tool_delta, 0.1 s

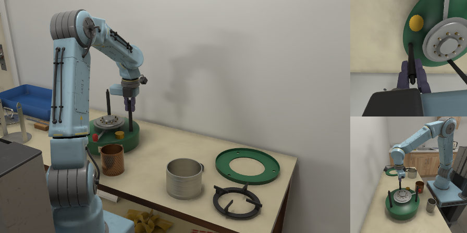R -161 500 1195, 0 100 0, -97 0 24, 12. Camera 668, 0 41 91, 100 -1 0

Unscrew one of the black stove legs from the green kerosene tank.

R497501500500500452488
